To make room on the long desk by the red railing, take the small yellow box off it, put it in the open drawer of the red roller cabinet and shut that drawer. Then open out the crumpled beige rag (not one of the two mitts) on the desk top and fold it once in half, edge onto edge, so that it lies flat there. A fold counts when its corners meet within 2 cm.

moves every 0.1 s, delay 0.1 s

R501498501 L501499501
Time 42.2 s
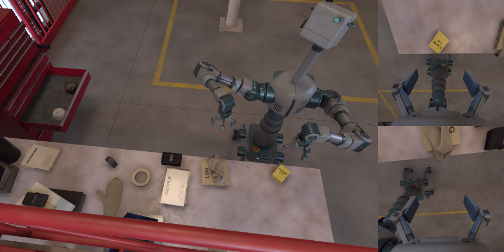C558 R541786437500600500401500517096e516751511 L632786394501600499401501517096e706763400

L501502501500501500500
L502506500500503500500e501500500
L502514498500507500500e506497501
L503522497500510501500e509496501
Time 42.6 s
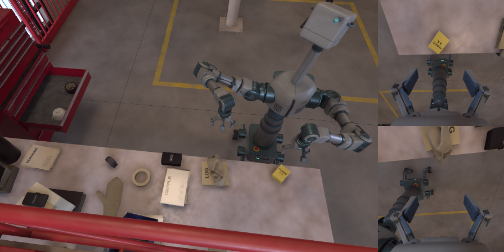C558 R541786437500600500401500517096e516751511 L632788394501600499402501520096e707763399

L503530496500513501500e510500500
L503535495500516501500e508504499
L503539495500517500500
L504540494500517500500
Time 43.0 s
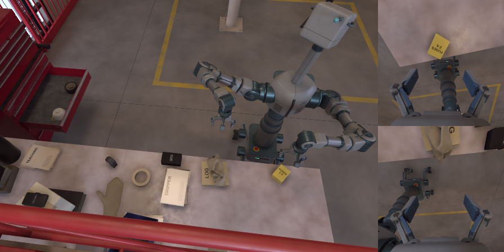C558 R541786438500600500401500517096e516751511 L633802392500600500408501540096e711763400

L503540493500517501500
L503540494500517501500
L504537495500516500500
L503532496500514500500
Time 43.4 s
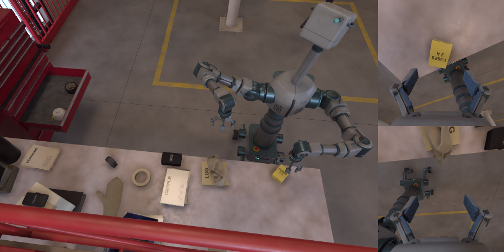C558 R541786437500600500401500517096e516751511 L634820388500600500421500562096e713773397

L502524497500511501500
L502516498499507501500
L502507499499504500500
L501502501
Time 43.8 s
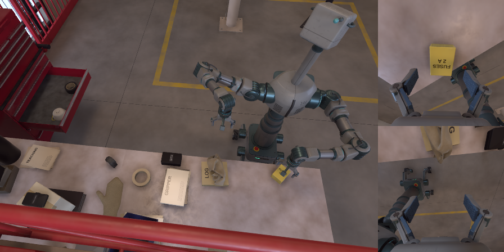C558 R541786437500600500401500517096e516751511 L635830387500600500431500573096e714780397

hold
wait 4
L502497501
hold
L502497501
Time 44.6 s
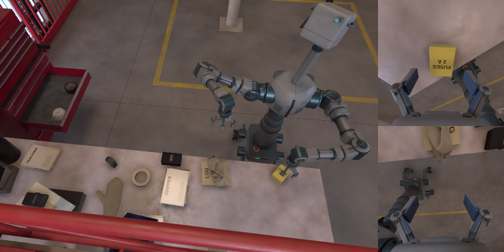C558 R541786437500600500401500517096e516751511 L635830387500600500432500573096e714780397

hold
hold
L500505501
L500512502
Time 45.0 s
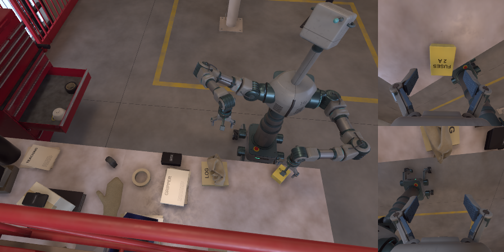C558 R541786437500600500401500517096e516751511 L635830387500600500432500573096e715780397

L500520502
L500525502
L500529502
L500530502e497514500
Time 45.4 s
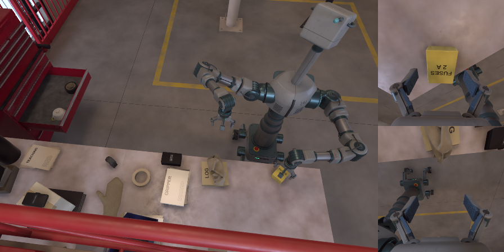C558 R541786437500600500401500517096e516751511 L634840387500600500432500573096e714785397

L500526501
L501519501
L501513501
L501507501
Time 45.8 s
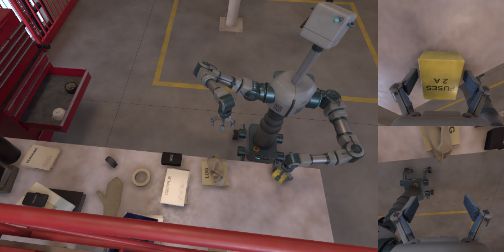C558 R541786437500600500401500517096e516751511 L634851387500600500432500573096e713790397

L501503501
hold
hold
L501498501500501501462
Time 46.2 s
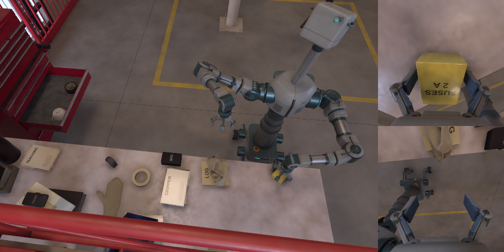C558 R541786437500600500401500517096e516751511 L634852387500600500432500573096e713791397

hold
L501498501500500500500
hold
hold
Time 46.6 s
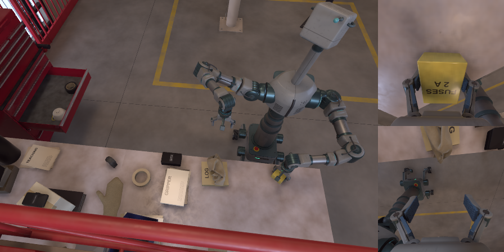C558 R541786438500600500401500517096e516751511 L634852387500600500432500573069e714791397

R501499501
hold
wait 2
L501495501
L501487501
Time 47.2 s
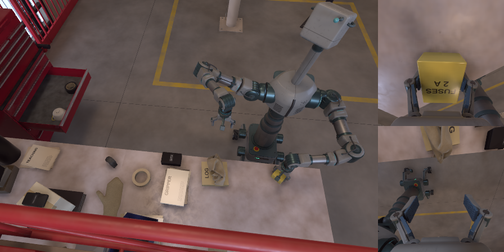C558 R541786438500600500401500517096e516751511 L634852387500600500432500573069e714791397

L502474500500499500500
L506465501500498500500
L513462501500494500500
L521463501500490500500
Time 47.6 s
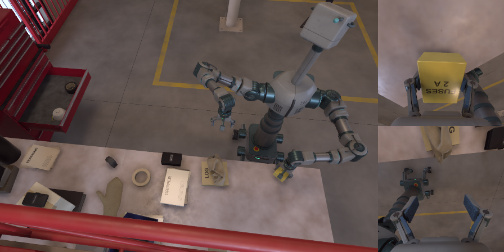C558 R541786438500600500401500517096e516751511 L635841387500600500430500572069e715786397

L530468501501487500500
L538474501501484500500
L543478501501482500500
L544479501501481499500e536490511
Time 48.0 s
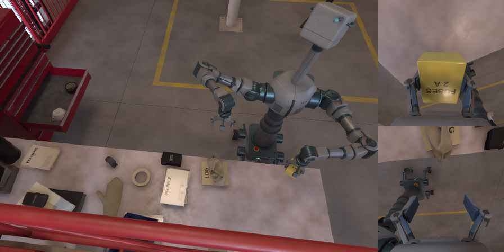C558 R541786437501600500401501517096e516751511 L649828388499600500417499556069e727780399

L544479502501480499500e534488513
L543479502500481499500e534489515
L538482501500483499500
L533485501501485499500
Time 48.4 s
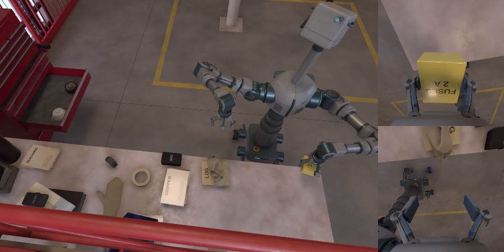C558 R541786438500600500401500517096e515751511 L667820388499600500405499531069e743775405

L524488501501489500500
L516492501500493500500
L508496501
hold
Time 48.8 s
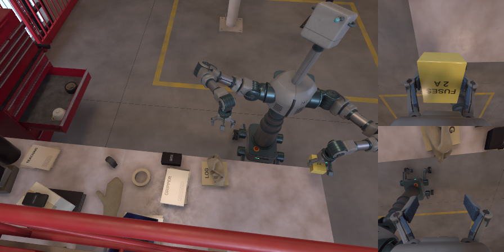C558 R541786438500600500401500517096e515751511 L676816388499600500401499517069e752774409

hold
hold
hold
B500498499
B501494496
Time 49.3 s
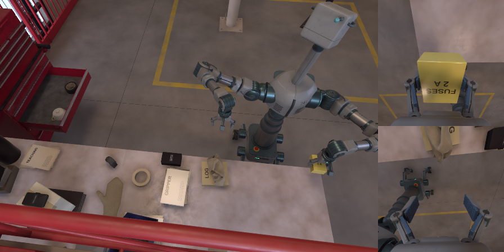C558 R541786437500600500401500517096e515751511 L675816388500600500401500517069e752774409

B503487492
B505479488
B506471484
B507465480
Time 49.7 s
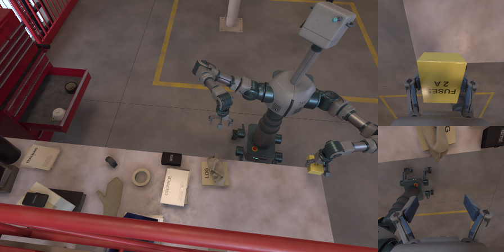C558 R537786439500600500402500519096e510751514 L669817387499600500402499519069e745774407

L496497502500500499500 B508459477
B509453473
B509448469
B510444467
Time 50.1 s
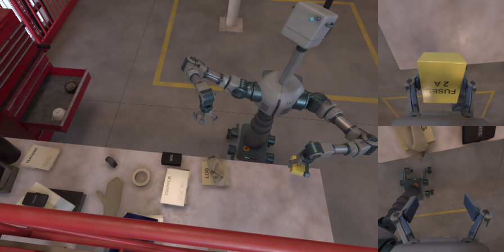C558 R514786448500600500403500526096e493752523 L643816386499600501403499525069e719774400

B511439465
B512435462
B512432460
B513429459
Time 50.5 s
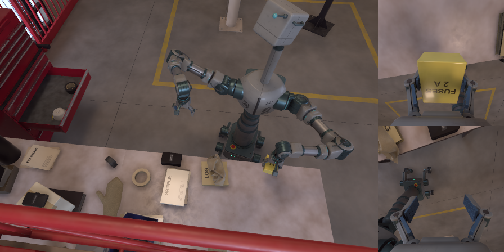C558 R482786463500600500407500536096e470752540 L604816388500600501406499535069e683774394

B513428459
B513428458
B512428458
B512429458
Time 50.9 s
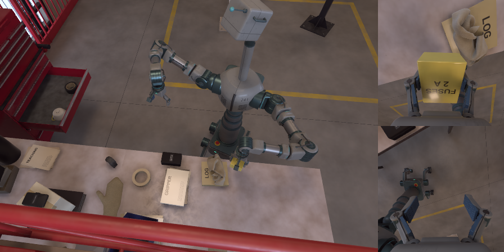C558 R447786485500600500412500547096e445751563 L559816395500600501412500547069e638774392

B512430459
B512433461
B512435462
B511440465
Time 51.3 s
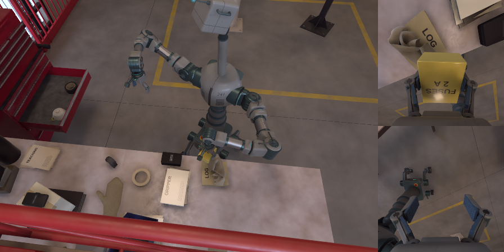C558 R412786514500600499419501558096e419751594 L510816410500600501419500558069e584774397

B510444468
B509449470
B509454473
B508460477
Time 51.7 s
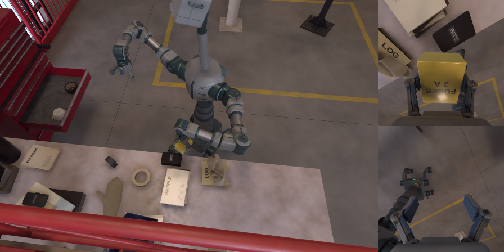C558 R392786535500600499424501565096e408751610 L481816423500600501424500565069e559774402

B507466480
B505473484
B504480488
B503487493
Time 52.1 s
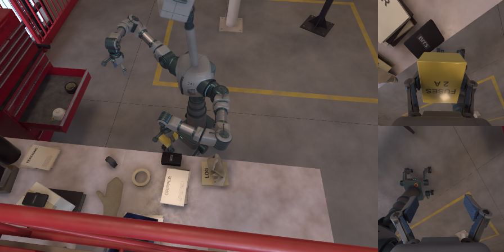C558 R379787550500600499428501570096e399750625 L461816433500600500428500570069e538774407

B501495497
B502498497
B505495494
B510490491
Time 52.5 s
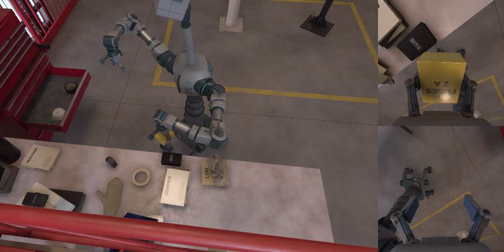C558 R376786554500600500429500571096e398750628 L457816436500600501429500571069e533774408

B515485486
B520480481
B523476477
B527473474
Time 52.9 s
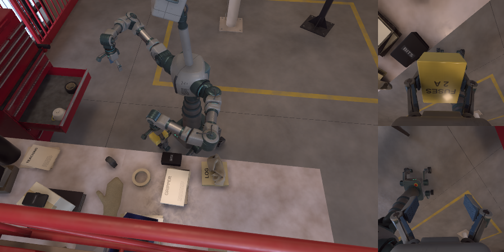C558 R369786558500600500432500574096e392751633 L445816437500600501432499573069e517774408

B531469470
B535465465
B537462462
B540459459
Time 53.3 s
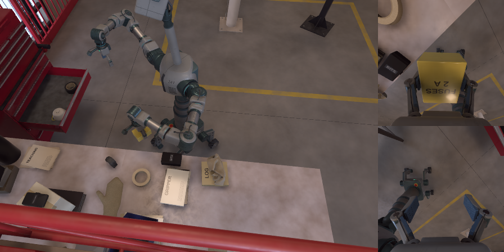C558 R352786571500600500439500579096e382751643 L417816444500600501439499579069e487774408

B543456457
B545453454
B547451452
B549449450
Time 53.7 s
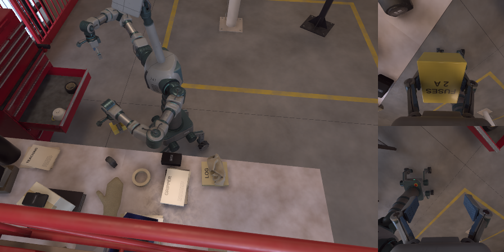C558 R331786591500600500450500586096e370752659 L379816457500600501450499586069e444774412

B550447449
B551446448
B551446448
B551446448
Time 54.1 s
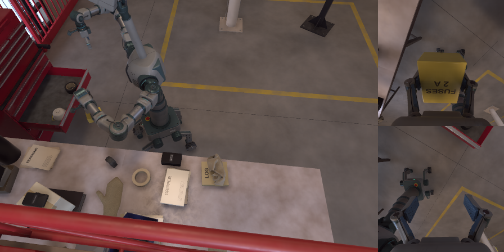C558 R309786619500600500463500593096e358752680 L336816479500600501463499593069e393774425

B551446448
B551447448
B549449450
B548449451
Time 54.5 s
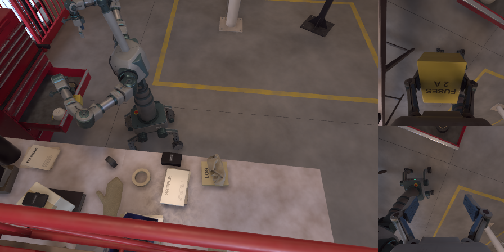C558 R291786651500600500478500598096e350751703 L296816508501600501478500598069e345774445

B546451452
B545453454
B542456457
B539459460
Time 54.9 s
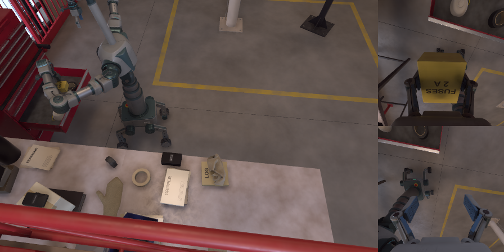C558 R280786682500600499493501600096e345751725 L264816540501600500492500600069e303774471

B536463463
B533467467
B530470470
B526474474
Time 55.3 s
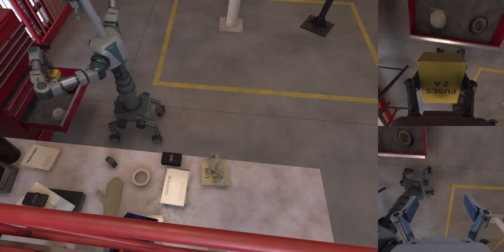C558 R274787708500600499504501600096e343751743 L242816568501600500504500600069e274774495

B522478478
B518482482
L502498498 B514486487
B509491491
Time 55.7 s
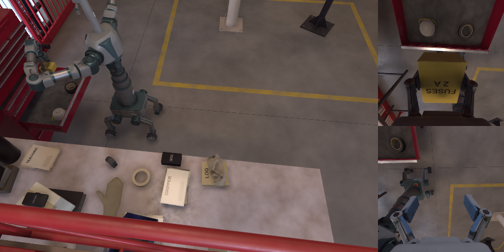C558 R272787723500600499511501599096e343751753 L231816586501600500510500599069e257774510

B504496495
hold
hold
hold
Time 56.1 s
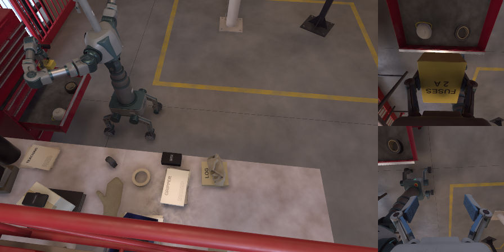C558 R272786727500600500512500599096e344750756 L228816591500600500512500599069e253774515

hold
hold
hold
hold
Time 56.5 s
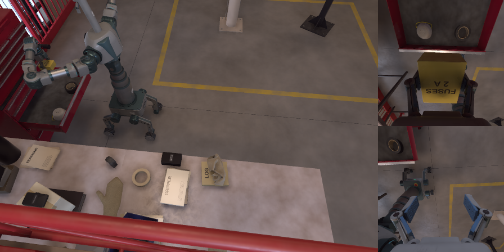C558 R271786727500600500512500599096e344751756 L228816590501600500512500599069e253774515

hold
hold
L499504500
L496511501
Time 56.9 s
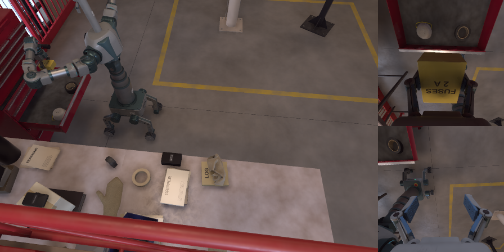C558 R272786727500600500512500599096e344751756 L228816591500600500512500599069e253774515

L493522502
L490531503
L487539504
L484544504
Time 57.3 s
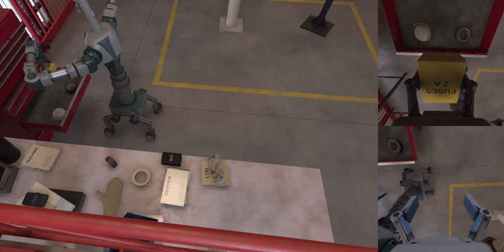C558 R272786727500600500512500599096e344751756 L224828592501600500512500599069e251778517

L483547505
L483548505e493521512
L484547505e493519514
L484547505
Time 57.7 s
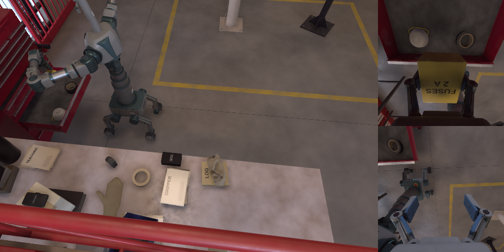C558 R272786727500600500512500599096e344751756 L216848595501600500512500599069e248788521

L484547506
L483548505500500502500
L484548505
L485548505
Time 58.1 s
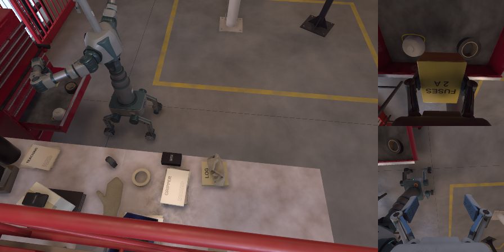C558 R272786727500600500512500599096e344751756 L209869598501600500512500599069e246797527

L487548504
L489548502
L491550501
L492550501
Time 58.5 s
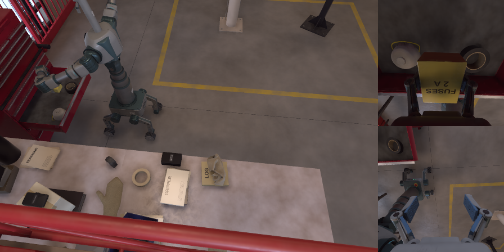C558 R272786727500600500512500599096e344751756 L203891600501600500512500599069e245808536

L493548500
L495545500500501501500
L497542500
L498538500
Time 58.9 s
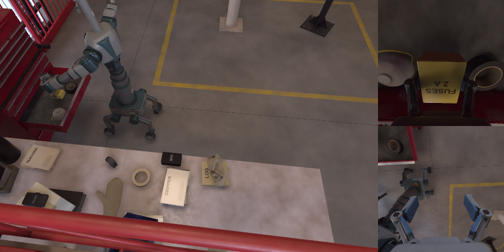C558 R272786727500600500512500599096e344751756 L200912600501600500513500599069e247820545

L499530499
L500523499
L500515499
L501508500
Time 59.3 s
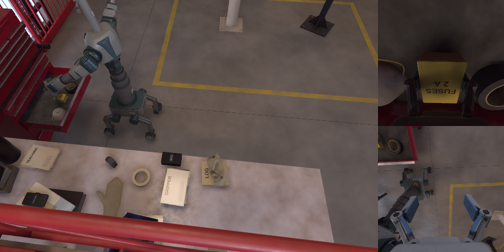C558 R272786727500600500512500599096e344751756 L199925600500600500513500599069e249828553

L501502500
hold
hold
L501499499
L501501499
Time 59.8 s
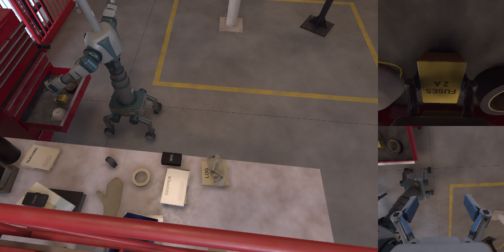C558 R272786727500600500512500599096e344751756 L199926600500600500513500599069e250829554

L501503499
L501503500
L500503500
L500503499
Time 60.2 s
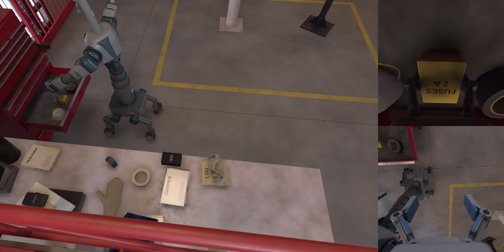C558 R272786727500600500512500599096e344751756 L199928600500600500513500599069e250830556

L501504499
L502498499
hold
L500498499
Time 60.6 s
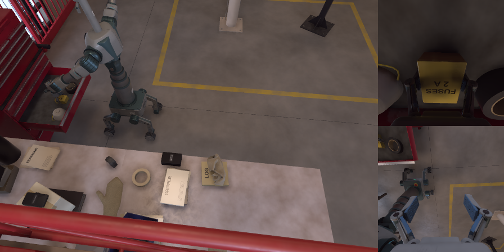C558 R272786727500600500512500599096e344751756 L199929600500600500513500599069e251831556

hold
L501498499
hold
hold
hold
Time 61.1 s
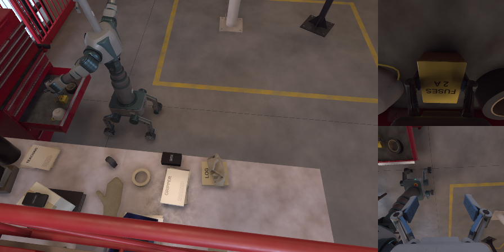C558 R272786727500600500512500599096e344751756 L199929600500600500513500599069e251831556

L501497499500500500514
L501496499500500500513
L501490499500500500524
L501482500
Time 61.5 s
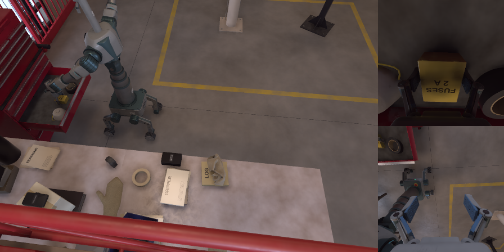C558 R272786727500600500512500599096e344751756 L199928600500600500513500599082e251830556

L500470499
L500460500
L500452499
L502450499
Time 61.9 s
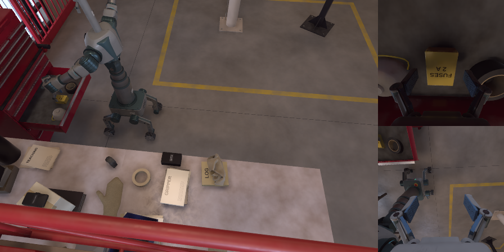C558 R272786727500600500512500599096e344751756 L199914600499600500513500599096e248824549

L509454499501500500491
L518463498501500502500
L529474496500499503474
L539485494500500504500
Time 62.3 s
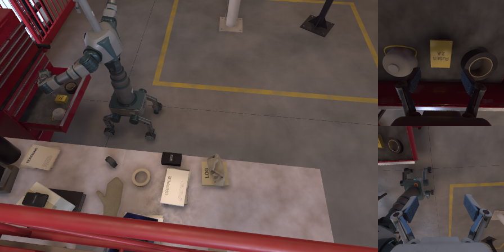C558 R272786727500600500512500599096e344751756 L204897600496600500513500599085e246814538

L547493494501500505470
L552497493501500505500
L554499493501500505471
L554500493501500506500
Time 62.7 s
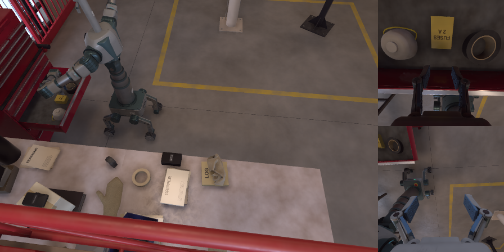C558 R272786727500600500512500599096e344751756 L224894597489599501513500599047e250812525

L553500493501500506471
L552500494501500505500
L546505494501500505477
L538514495500500504500
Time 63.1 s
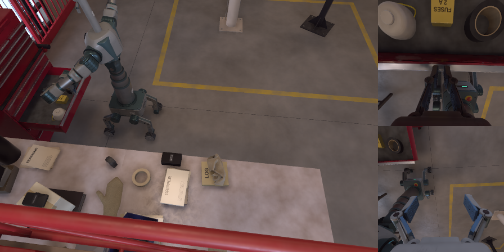C558 R272786727500600500512500599096e344751756 L246895594480598503513499599010e256815517

L528522496500500503500
L517527498
L509526498
L504520499
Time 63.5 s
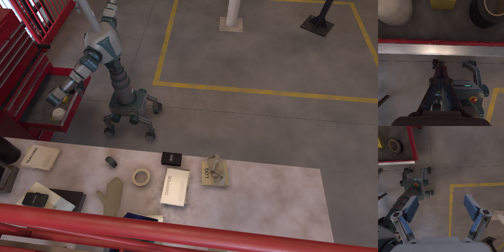C558 R272786727500600500512500599096e344751756 L256905593476597503513500599000e261823517

L501511499
hold
hold
hold
L498504500
